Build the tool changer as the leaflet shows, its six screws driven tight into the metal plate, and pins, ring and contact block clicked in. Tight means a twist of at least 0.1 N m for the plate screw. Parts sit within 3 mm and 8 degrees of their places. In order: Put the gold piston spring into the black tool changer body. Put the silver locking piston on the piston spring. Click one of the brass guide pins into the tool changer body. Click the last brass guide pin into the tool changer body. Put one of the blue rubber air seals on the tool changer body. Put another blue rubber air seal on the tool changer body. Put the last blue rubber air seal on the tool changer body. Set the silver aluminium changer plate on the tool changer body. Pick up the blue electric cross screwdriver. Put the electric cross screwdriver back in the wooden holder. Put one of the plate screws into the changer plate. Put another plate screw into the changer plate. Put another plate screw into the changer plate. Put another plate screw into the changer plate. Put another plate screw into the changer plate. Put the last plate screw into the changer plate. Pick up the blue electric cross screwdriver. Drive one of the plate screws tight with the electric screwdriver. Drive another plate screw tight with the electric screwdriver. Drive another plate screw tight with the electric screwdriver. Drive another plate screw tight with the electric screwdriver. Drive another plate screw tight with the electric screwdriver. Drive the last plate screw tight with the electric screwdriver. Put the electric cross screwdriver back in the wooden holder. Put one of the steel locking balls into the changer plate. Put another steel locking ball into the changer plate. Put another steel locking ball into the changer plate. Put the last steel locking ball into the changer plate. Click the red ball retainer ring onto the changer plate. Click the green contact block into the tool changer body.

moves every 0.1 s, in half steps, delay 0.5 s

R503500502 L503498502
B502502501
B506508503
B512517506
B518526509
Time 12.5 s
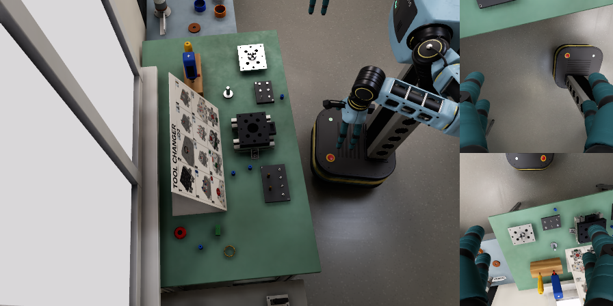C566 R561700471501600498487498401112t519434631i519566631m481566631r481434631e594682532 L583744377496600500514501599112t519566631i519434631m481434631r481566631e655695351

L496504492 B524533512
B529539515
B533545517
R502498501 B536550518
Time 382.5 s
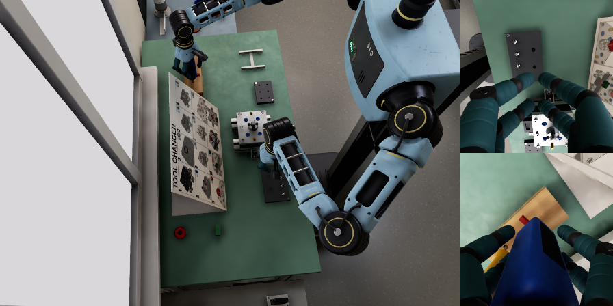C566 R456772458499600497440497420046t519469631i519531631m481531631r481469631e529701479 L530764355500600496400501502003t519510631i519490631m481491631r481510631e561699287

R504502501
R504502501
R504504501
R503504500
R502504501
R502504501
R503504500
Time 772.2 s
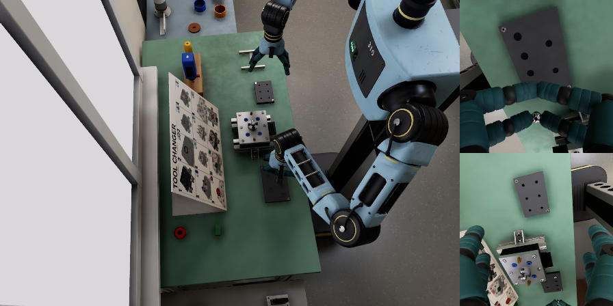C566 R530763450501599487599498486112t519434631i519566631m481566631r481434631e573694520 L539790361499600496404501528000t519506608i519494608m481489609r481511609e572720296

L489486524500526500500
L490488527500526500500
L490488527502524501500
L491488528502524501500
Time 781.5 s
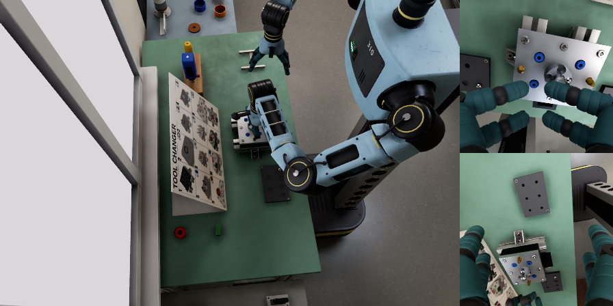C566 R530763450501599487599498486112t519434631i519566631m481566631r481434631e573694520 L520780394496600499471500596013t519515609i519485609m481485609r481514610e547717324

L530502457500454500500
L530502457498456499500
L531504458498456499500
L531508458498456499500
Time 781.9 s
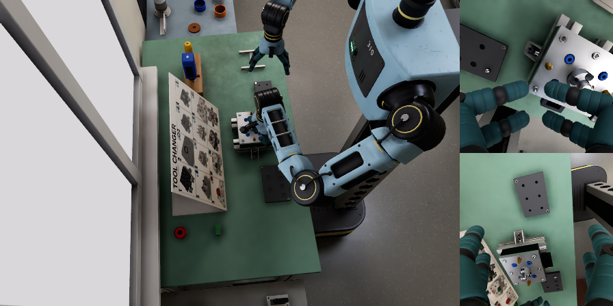C566 R530763450501599487599498486112t519434631i519566631m481566631r481434631e573694520 L525780387496600498447500585013t519515609i519485609m481485609r481514610e552719316

L531516458500456500500
L529522462500456500500
L526528465500456500500
L523534470500456500500
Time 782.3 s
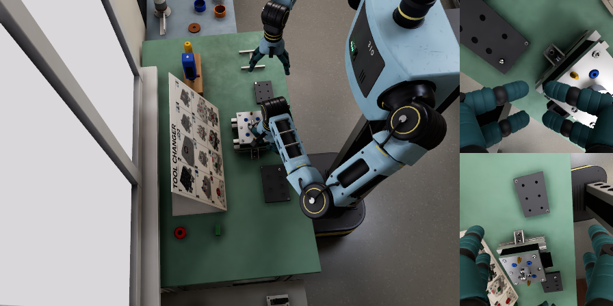C566 R530763450501599487599498486112t519434631i519566631m481566631r481434631e573694520 L530781379497600497426500567013t519515609i519485609m481485609r481514610e558720309

L519538474500456500500
L517540478500456500500
L516540479500456500500
L517540478500456500500
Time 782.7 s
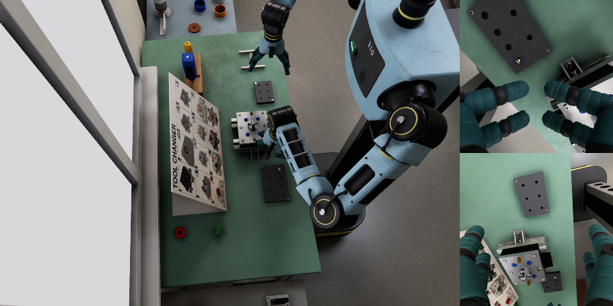C566 R530763450501599487599498486112t519434631i519566631m481566631r481434631e573694520 L535783373498600496410500544013t519515609i519485609m481485609r481514610e564721304

L517546478500462500500
L515552476500470500500
L511560478500480500500
L509564482
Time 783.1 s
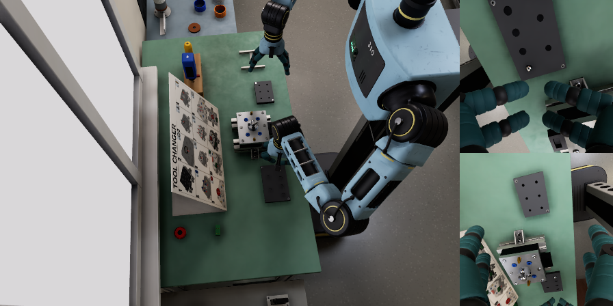C566 R530763450501599487599498486112t519434631i519566631m481566631r481434631e573694520 L539790369500600496402500519013t519515609i519485609m481485609r481514610e570723302

L507560488
L506550492
L504536498
L501522498
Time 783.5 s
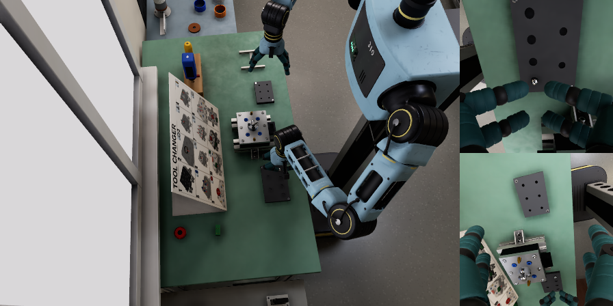C566 R530763450501599487599498486112t519434631i519566631m481566631r481434631e573694520 L541799366501600496400501497013t519515609i519485609m481485609r481514610e574725301

hold
L501504498
hold
hold
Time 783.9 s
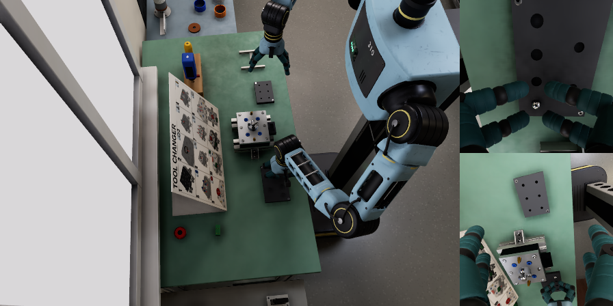C566 R530763450501599487599498486112t519434631i519566631m481566631r481434631e573694520 L542809364501600496400501494013t519515609i519485609m481485609r481514610e576727303

hold
hold
L502500501
hold
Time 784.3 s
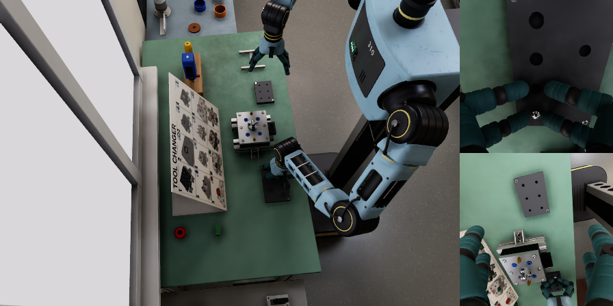C566 R530763450501599487599498486112t519434631i519566631m481566631r481434631e573694520 L542811364501600496400501494013t519515609i519485609m481485609r481514610e576727304

L503502502
L503502502
L502502504
hold
L502502501
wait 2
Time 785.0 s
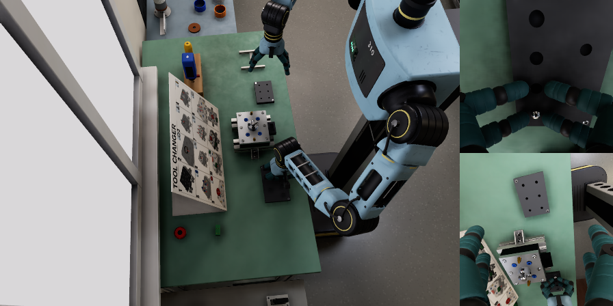C566 R530763450501599487599498486112t519434631i519566631m481566631r481434631e573694520 L542811364501600496400501494013t519515609i519485609m481485609r481514610e576728304

Lr500501500
hold
hold
L501498498
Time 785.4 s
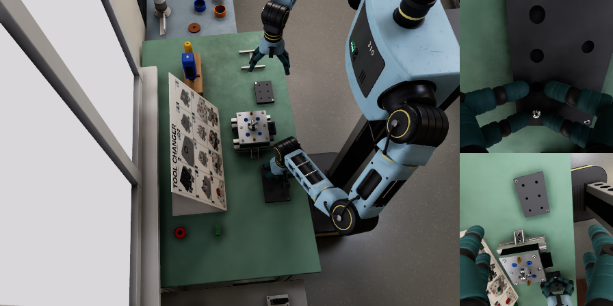C566 R530763450501599487599498486112t519434631i519566631m481566631r481434631e573694520 L542812365501600496400501494013t519515609i519485609m481485609r481514609e576728305

hold
hold
L504498498
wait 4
L501500498
hold
L500500500
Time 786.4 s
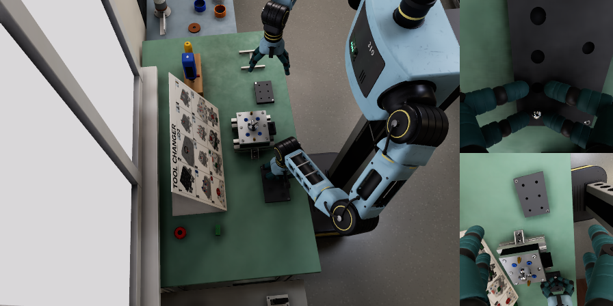C566 R530763450501599487599498486112t519434631i519566631m481566631r481434631e573694520 L542811364501600496400501494013t519515609i519485609m481485609r481515609e576728304

L500500500
hold
hold
L501502498
hold
L501502498
L501502498
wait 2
Lt500495500i500505500m500505500r500495500
hold
L501502498t500495500i500505500m500505500r500495500
Lt500495500i500505500m500505500r500495500
Lt500495500i500505500m500499500r500501500
Lt500495500i500505500m500499500r500501500
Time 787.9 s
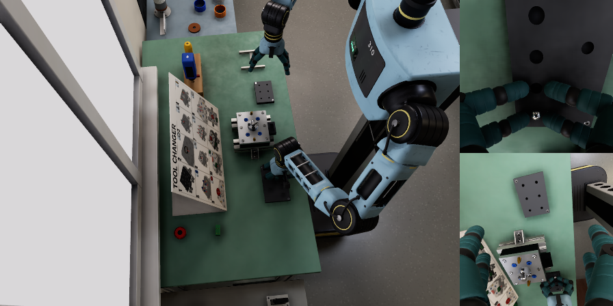C566 R530763450501599487599498486112t519434631i519566631m481566631r481434631e573694520 L542812364501600496400500494013t519515609i519485609m481485609r481515609e576728305

Lt500499499i500502498m500503498r500497498
Lt500499498i500503497m500505497r500495497
Lt500498498i500504497m500507497r500493497
L501500498
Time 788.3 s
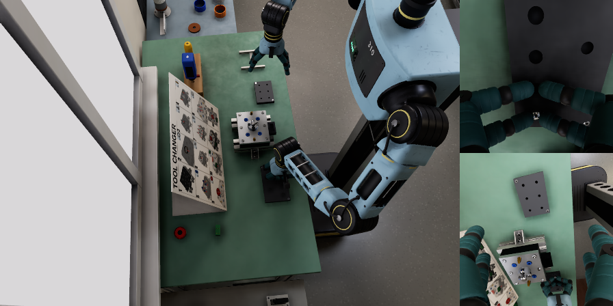C566 R530763450501599487599498486112t519434631i519566631m481566631r481434631e573694520 L542812364501600496400500494000t519508609i519491609m481490609r481510609e576728305

Li500503498m500505498r500495498
hold
hold
hold
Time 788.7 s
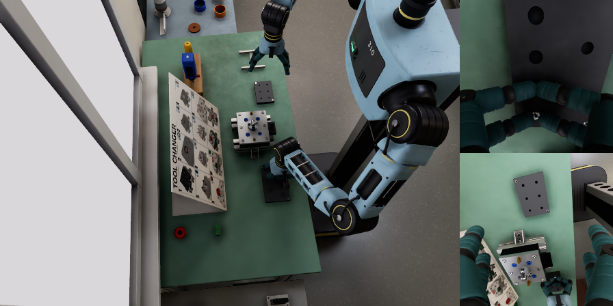C566 R530763450501599487599498486112t519434631i519566631m481566631r481434631e573694520 L542812364501600496400501494000t519506609i519493608m481490608r481510608e576728305

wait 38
L503500500
hold
L503498500
L503496500
hold
L501498498m500505497r500495497
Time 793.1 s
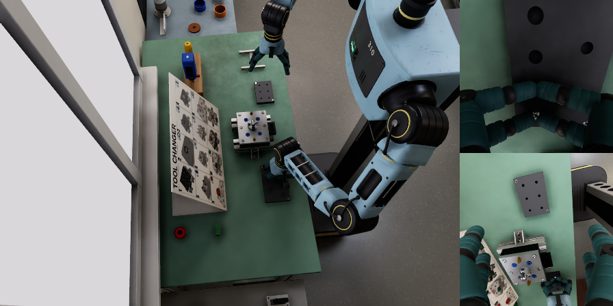C566 R530763450501599487599498486112t519434631i519566631m481566631r481434631e573694520 L542812364501600496400501494000t519506609i519494608m481491609r481509609e576728305

Lt500498498i500504497m500506496r500494496
Lt500497498i500505497
Li500505496m500507495r500493495
Lt500497497i500506496r500492495
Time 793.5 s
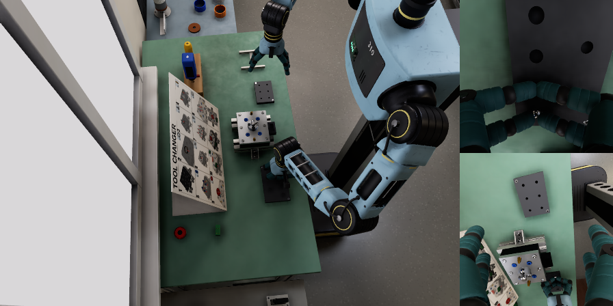C566 R530763450501599487599498486112t519434631i519566631m481566631r481434631e573694520 L542811364501600496400501494000t519506609i519494608m481491609r481509609e576728305

Lt500496497m500508494r500492494
Li500507495m500509494r500491494
L502500497t500496497r500491493
L502502497t500495497i500508494m500510493r500490493
Lt500495496r500489492
Li500509493m500511492
Lt500494496m500512491r500488491
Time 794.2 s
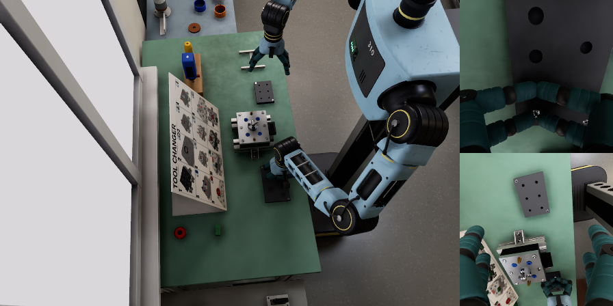C566 R530763450501599487599498486112t519434631i519566631m481566631r481434631e573694520 L542811364501600496400501494000t519505608i519494608m481491609r481509609e576728305

hold
hold
hold
hold
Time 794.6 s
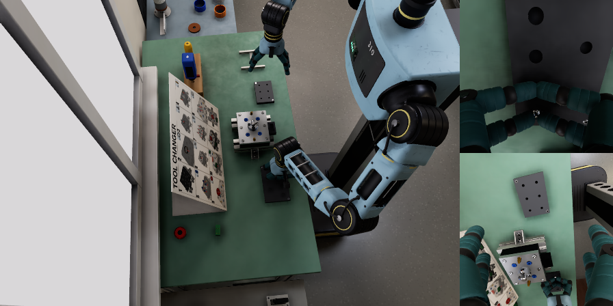C566 R530763450501599487599498486112t519434631i519566631m481566631r481434631e573694520 L542811364501600496400500494000t519505608i519495608m481491609r481509609e576728304

hold
Lt500496496i500508494m500511492r500489492
Lt500501499i500501497m500504496r500496496
Lt500507501i500494500m500497499r500503499
Lt500509501i500491501m500494500r500506500
Lm500493501r500507501
L501500498m500496501r500505501
Lr500502500
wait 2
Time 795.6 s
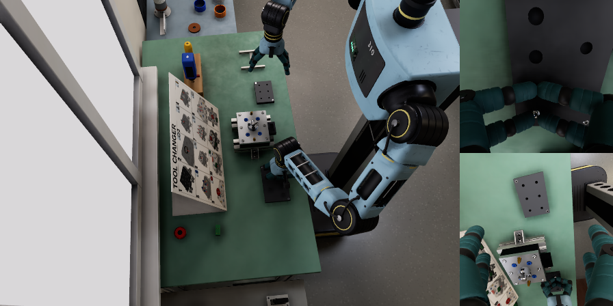C566 R530763450501599487599498486112t519434631i519566631m481566631r481434631e573694520 L542812364501600496400501494004t519511608i519491608m481489608r481511608e576728304

hold
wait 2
L503500500t500495500i500505500m500505500r500495500
L503502500
Lt500495500m500505500r500495500
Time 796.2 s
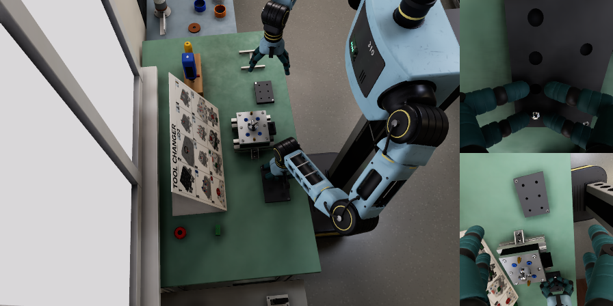C566 R530763450501599487599498486112t519434631i519566631m481566631r481434631e573694520 L542812364501600496400501494013t519515609i519486609m481485609r481515609e576728305

Lt500495500i500505500m500505500r500495500
L501500498t500495500i500505500m500499500r500501500
Lt500495500i500505500m500499500r500501500
Lt500500499i500501499m500502498r500498498
Lt500499498i500502497m500506497r500494497
hold
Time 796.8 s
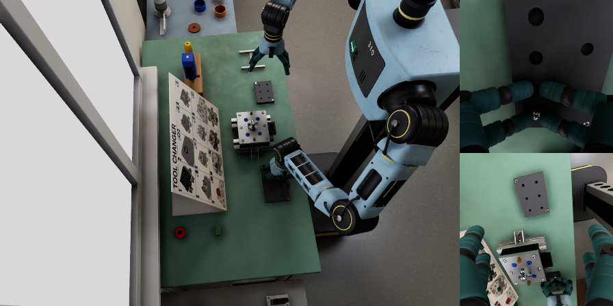C566 R530763450501599487599498486112t519434631i519566631m481566631r481434631e573694520 L542812364501600496400501494002t519509609i519491609m481490609r481511609e576728305

Li500503498
Lm500505498
hold
hold
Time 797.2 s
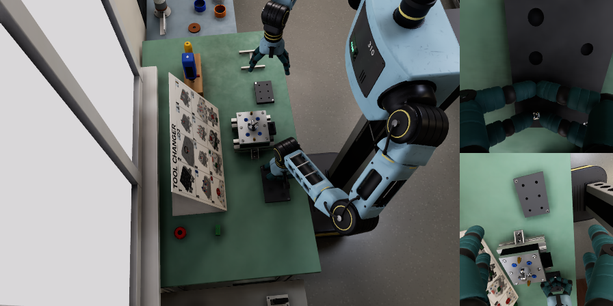C566 R530763450501599487599498486112t519434631i519566631m481566631r481434631e573694520 L542812364501600496400501494000t519507609i519493609m481490609r481510608e576728305

hold
Lt500498499i500503498r500495498
Lm500506497r500495497
Lt500497498i500504497m500506496r500494496
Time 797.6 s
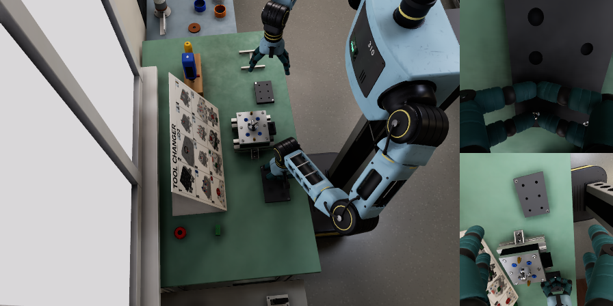C566 R530763450501599487599498486112t519434631i519566631m481566631r481434631e573694520 L542812364501600496400501494000t519506608i519494608m481491609r481509608e576728305

Li500505497m500507496r500493496
Lt500497498i500505496m500508495
Lt500497498i500506496r500492495
Lt500496497m500509494
Li500507495r500491494
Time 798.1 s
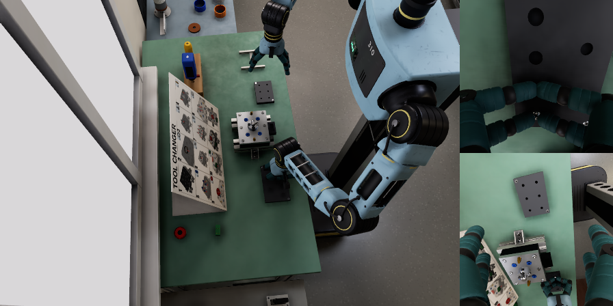C566 R530763450501599487599498486112t519434631i519566631m481566631r481434631e573694520 L542812364501600496400501494000t519506608i519494608m481491609r481509609e576728305

Lm500510493
Lt500495497i500507494r500490493
Li500508494m500511492r500489492
Lt500495496i500508493m500512491
Lt500495496i500509493r500488491
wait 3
L501500498
L504498498
L504496498
L502494497
L501494498
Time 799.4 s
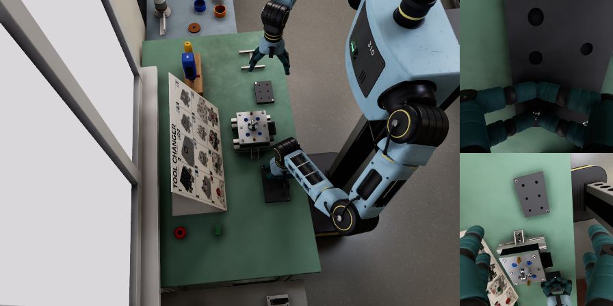C566 R530763450501599487599498486112t519434631i519566631m481566631r481434631e573694520 L542812364501600496400501494000t519505607i519495607m481491609r481509609e576728305

hold
L502496501
L502494501
hold
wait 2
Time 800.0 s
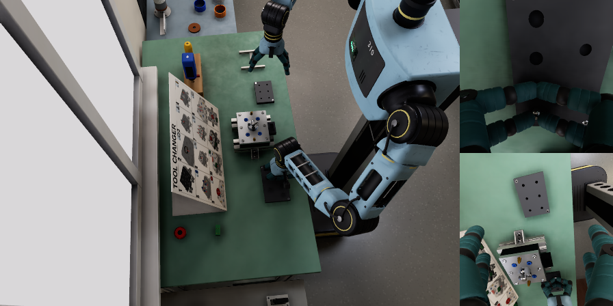C566 R530763450501599487599498486112t519434631i519566631m481566631r481434631e573694520 L542811364501600496400501494000t519505607i519495607m481491609r481509609e576727304

hold
L501498498
L502498497
L501496496
